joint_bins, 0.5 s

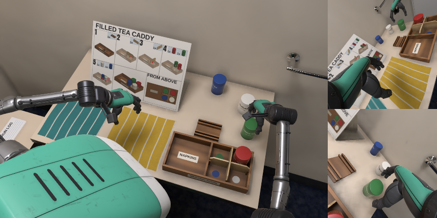R joints 65 28 -41 67 58 -69 -12, 670 -180 112, 0 0 -100, 84 54 0, 80, tips 15 -1 124, 24 95 126, 6 94 125, -10 40 66, -22 39 60. L joints 88 87 -78 138 72 -60 34, 410 220 183, 1 0 -100, -93 38 0, 70, tips 15 -4 125, 24 -89 125, 6 -89 126, -10 -41 66, -22 -39 60. Torso joints 246. Base. Camera -27 -194 1072, 49 29 -82, 51 -86 0

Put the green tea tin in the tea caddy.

121 124 127 119 126 140 122 214 128 128 128 128 128 128 128 128 128 128 128 128 128 128 128 128 128 128 128 128 128 128 185 128 128 128 128 128 128 128 128 128 128 128 128 128 128 128 128 128 128 128
